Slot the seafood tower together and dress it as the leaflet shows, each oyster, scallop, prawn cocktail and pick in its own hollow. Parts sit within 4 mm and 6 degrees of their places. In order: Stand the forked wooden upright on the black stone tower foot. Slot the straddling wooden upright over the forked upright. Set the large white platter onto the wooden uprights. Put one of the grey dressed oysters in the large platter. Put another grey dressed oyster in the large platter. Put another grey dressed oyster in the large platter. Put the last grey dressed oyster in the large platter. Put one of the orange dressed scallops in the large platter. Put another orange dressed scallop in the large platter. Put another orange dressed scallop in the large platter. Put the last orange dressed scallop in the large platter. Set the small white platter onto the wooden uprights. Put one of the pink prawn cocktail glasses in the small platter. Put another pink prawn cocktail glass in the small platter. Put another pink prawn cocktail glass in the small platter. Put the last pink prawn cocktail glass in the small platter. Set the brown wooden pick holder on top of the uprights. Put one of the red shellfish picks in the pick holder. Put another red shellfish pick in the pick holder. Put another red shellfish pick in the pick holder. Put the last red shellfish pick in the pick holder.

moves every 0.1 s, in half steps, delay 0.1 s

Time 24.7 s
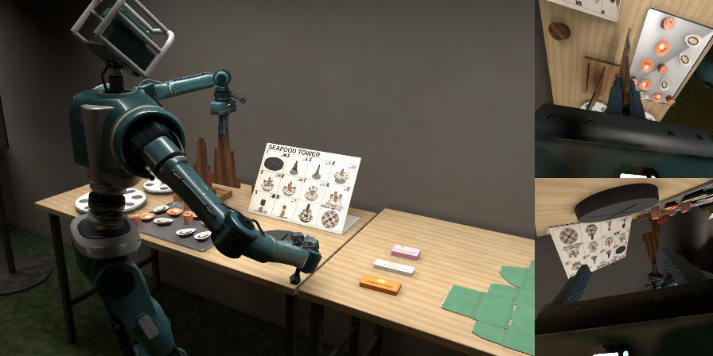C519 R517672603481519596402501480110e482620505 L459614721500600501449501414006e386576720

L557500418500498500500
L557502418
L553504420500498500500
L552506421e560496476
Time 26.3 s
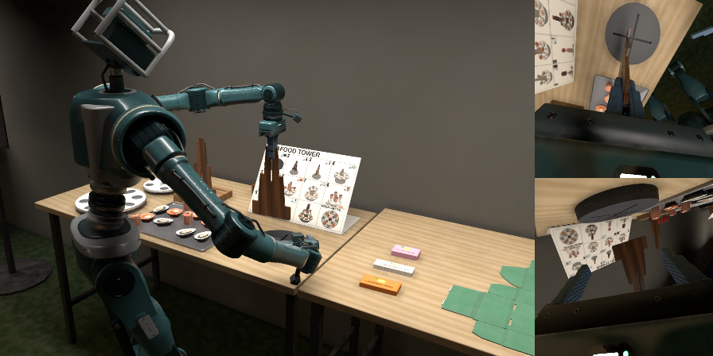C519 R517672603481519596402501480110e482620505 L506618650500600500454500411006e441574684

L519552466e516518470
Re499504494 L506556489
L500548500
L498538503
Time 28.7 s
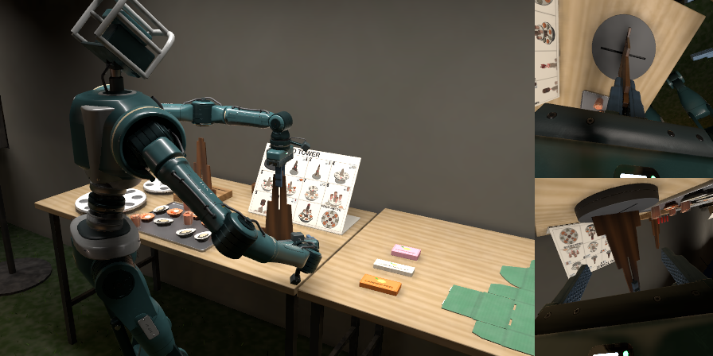C519 R517672603481519596402501480110e482621505 L511639641500600500455500410006e445584676

hold
hold
L500504500
L499508502
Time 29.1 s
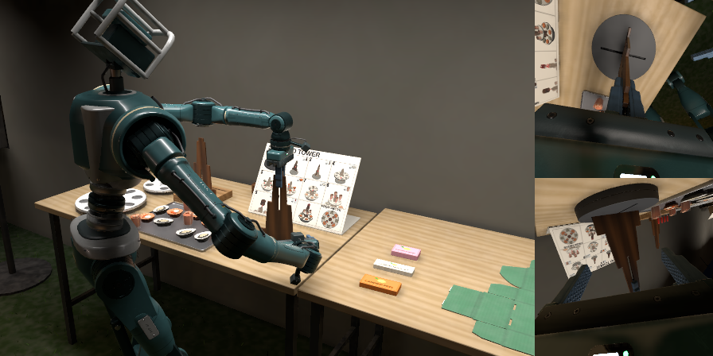C519 R517672603481519596402501480110e482621505 L511639641500600501455501411006e445584675

L499510502
L500510500
hold
hold
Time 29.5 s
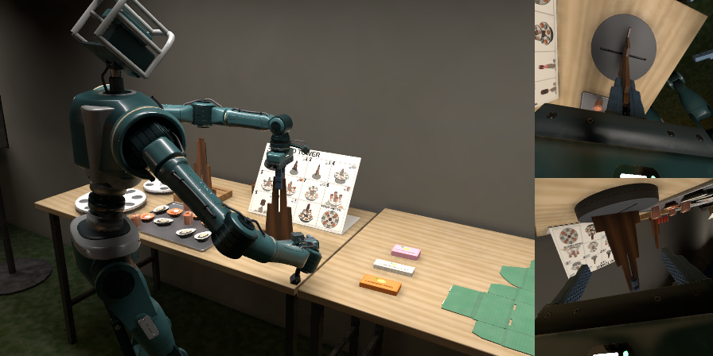C519 R517671603481519596402501480110e482620505 L511641641500600501455501410006e445585675

hold
hold
hold
L502502501500500500514
L503502500500500500510
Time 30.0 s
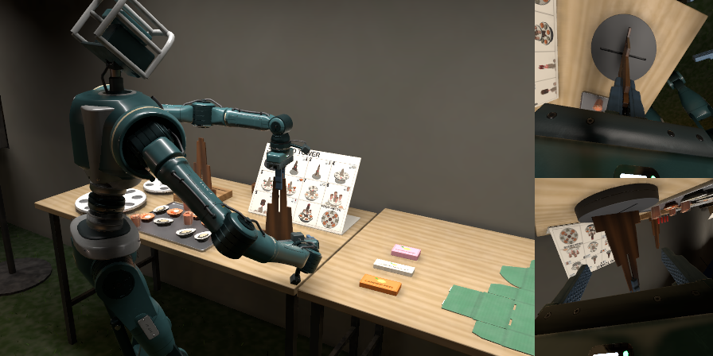C519 R517672603481519596402501480110e482621505 L511641641500600501455501411006e445585675

L503500500
hold
L500498500498500499504
hold
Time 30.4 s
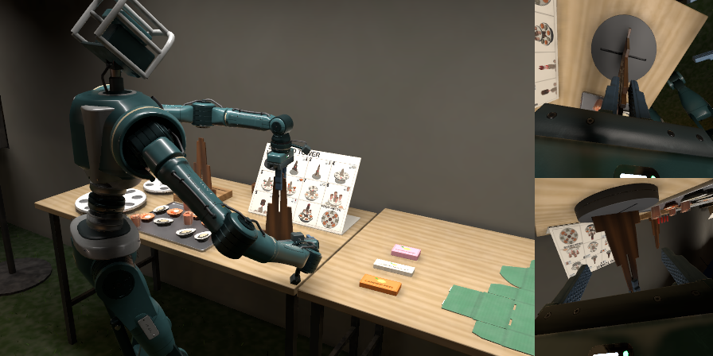C519 R517672603481519596402501480110e482621505 L512641641500600501455501411016e445585675

hold
hold
hold
hold
L498480499500500500503
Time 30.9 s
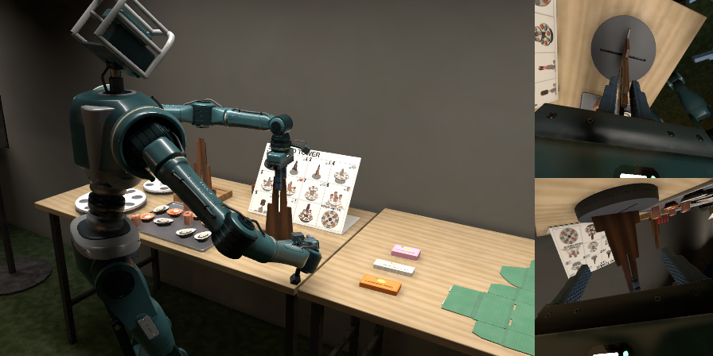C519 R517672603481519596402501480110e482621505 L512641641501600500455500411020e445585675

L498460499500500500508
L500442500
L496432505502500501505
L489428514500500500500
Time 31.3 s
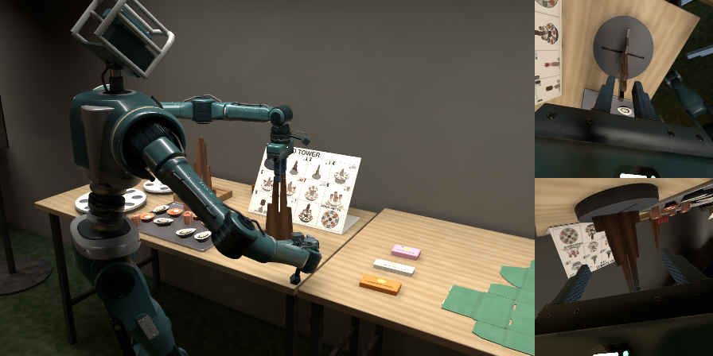C519 R517672603481519596402501480110e482621505 L511632641501600500455500411032e445582676

L480434525e484464530
L465458551498502499500
L451482571498502499500
L444496581497502498500
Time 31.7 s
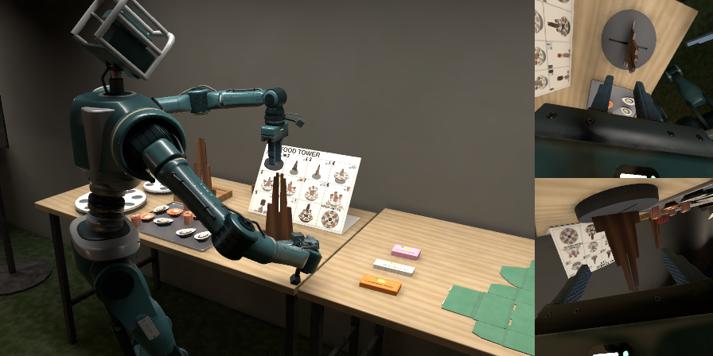C519 R517672603481519596402501480110e482621505 L506620649501600500455501411033e441575683

L444500581497502498500e434504578
L442500579498502496500
L441498578
L440496580498502499500
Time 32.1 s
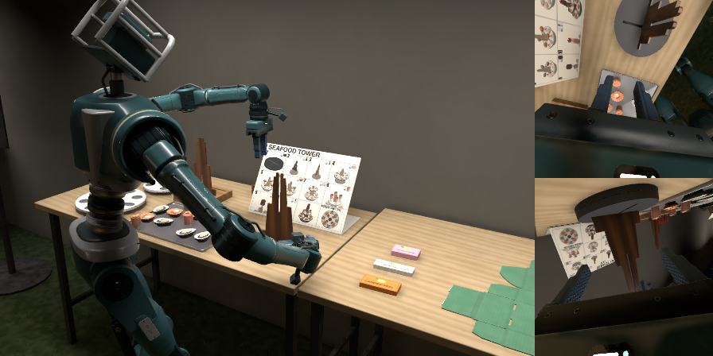C519 R517672603481519596402501480110e482622504 L493620667505600498453501412033e427577700

L440498580498502499500
L442498579497502498500e423500546
L444500578
L441502581498502499500
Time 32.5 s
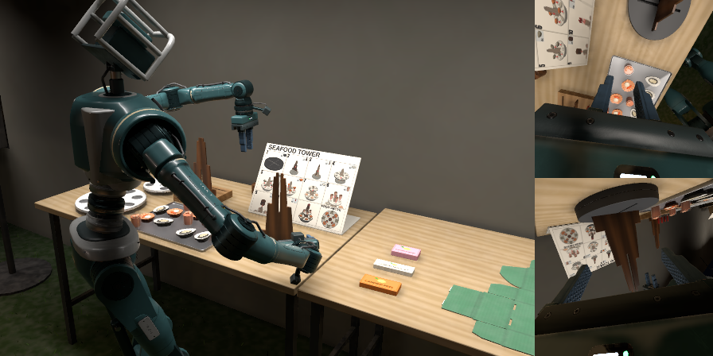C519 R517671603481519596402501480110e482621504 L480619684507600496452500412033e410578712

L441504581500502497500
L443500582498502496500
L443500582
L441500584498500499500
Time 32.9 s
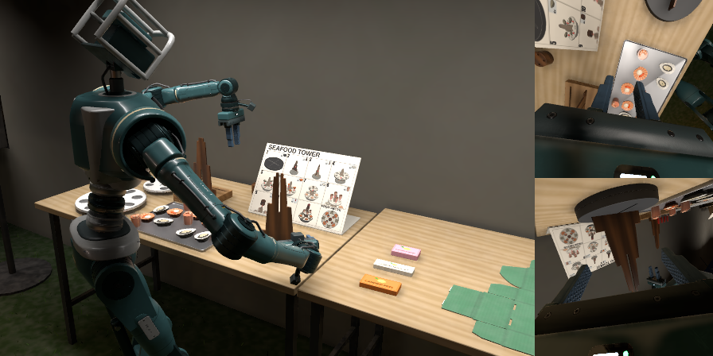C519 R517672603481519596402501480110e482621505 L468619702509599495451500413033e393579718

L443500585498502496500e430494508
L445500586498502496500
L445500586
L444500583498502499500
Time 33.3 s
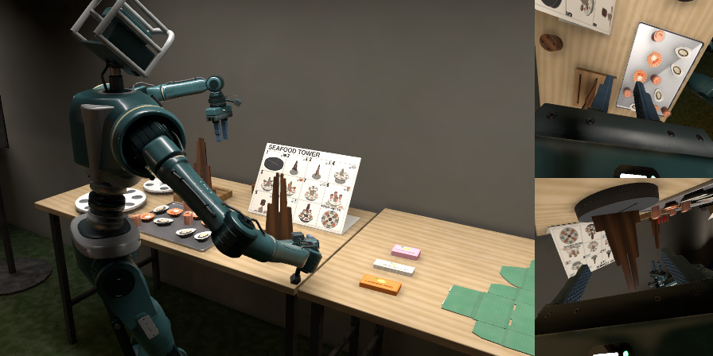C519 R517671603481519596402501480110e482620505 L455620721511599493450500413033e377579721

R500500500 L443498582498502496500
L441498578
L438500578500500497500
L440500580498502496500
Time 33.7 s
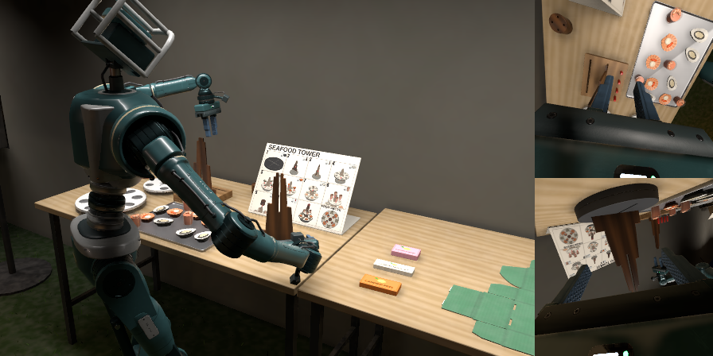C519 R517672603481519596402501480110e482620505 L443619739513599492449500414033e367579720

L441498581
L441498578498502499500
L444502573500502497500
L451514568500502497500
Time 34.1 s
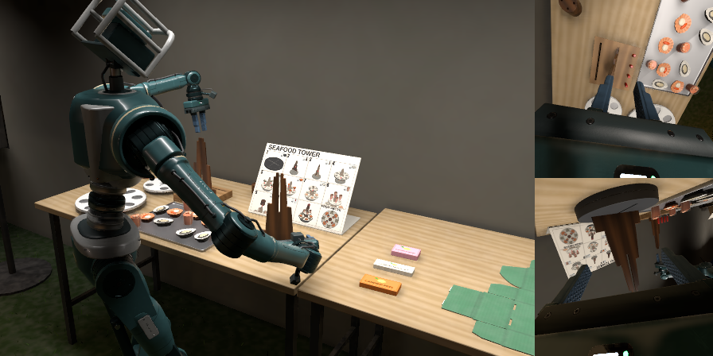C519 R517672603481519596402501480110e482620505 L430619756516598490448499415033e361579719

L460530560500500497503
L481546536
L499556512500500500493
L510560497
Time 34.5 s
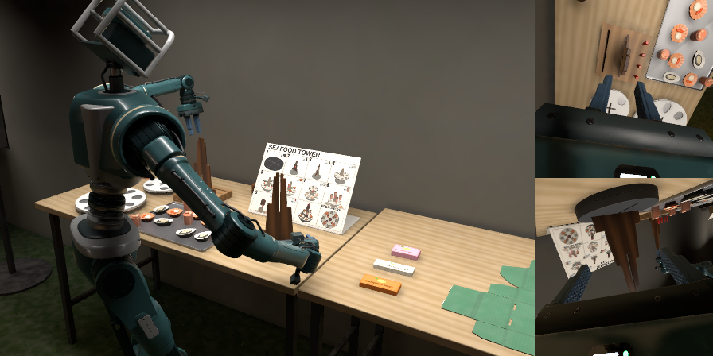C519 R517672603481519596402501480110e482620505 L423627766518598489447500415036e361580719

L513560493500500500495
L512556492
L508550493e500504500
L505538494
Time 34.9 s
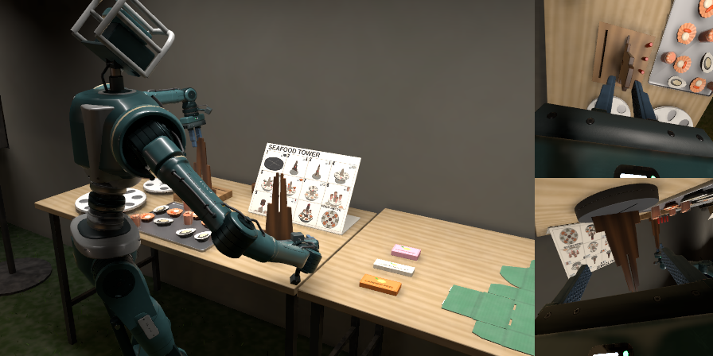C519 R517672603481519596402501480110e482620505 L426639765517598488447499415027e362583719

L504526495
L501514498
hold
hold
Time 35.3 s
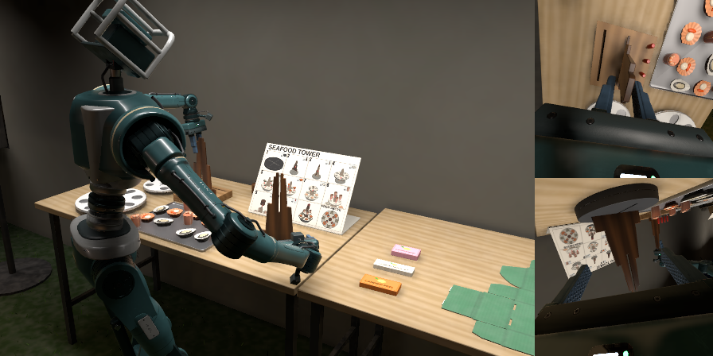C519 R517672603481519596402501480110e482620505 L426644764517598489447500415027e362584719

hold
L500500500500500500492
L499500502
hold
hold
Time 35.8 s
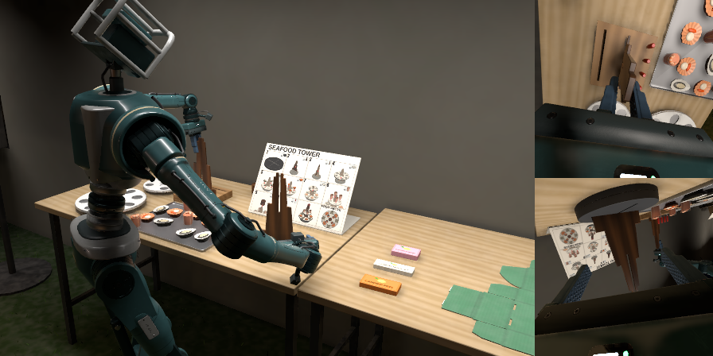C519 R517672603481519596402501480110e482621505 L426644764517598489447500415019e362584719

L500500500500500500492
hold
L499498502
hold
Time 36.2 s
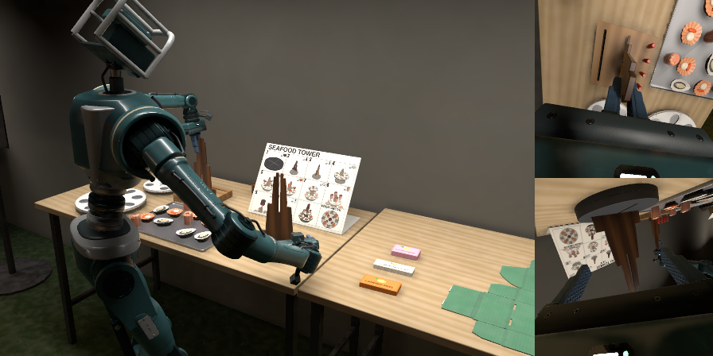C519 R517672603481519596402501480110e482621505 L426644764517598489447500415011e362584719

hold
hold
L500500500500500500489
hold
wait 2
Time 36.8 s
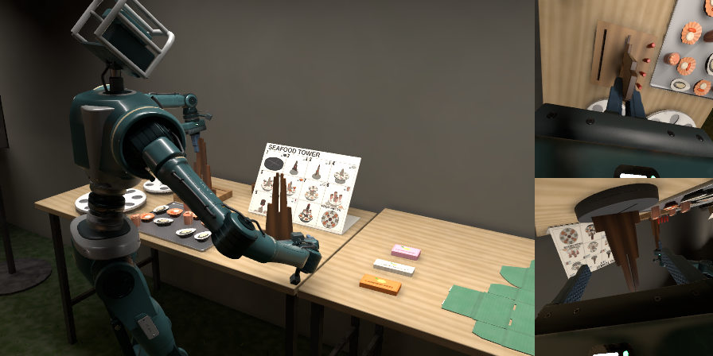C519 R517672603481519596402501480110e482621505 L426644764517598488447499415006e362584719

hold
hold
R500494500 L500486503
R500488500 L500470503
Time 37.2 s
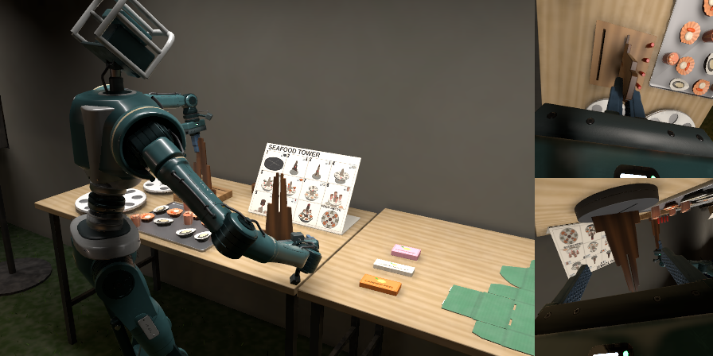C519 R517672603481519596402501480110e482621505 L426644764517598488447499415006e363584720

R500482500 L499450502
R497478500 L499440502
R500476500 L502436501
R500476500 L504438498
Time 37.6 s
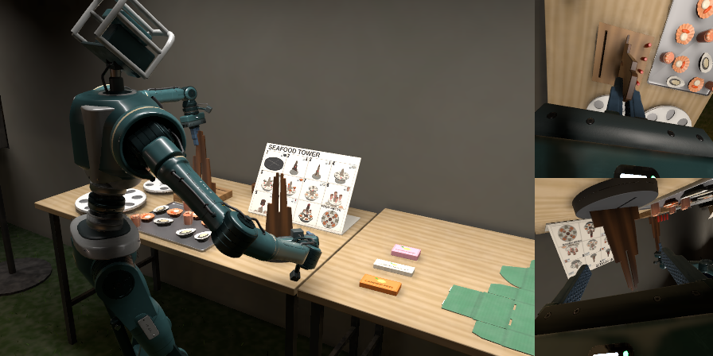C519 R517668603481519596402501480110e482619503 L426635765517598489447500415006e362582720

R500476503 L507438495
R499478502 L509438489500498500500
R499476502 L515436468500488500500
R500474500 L523434449500476500500
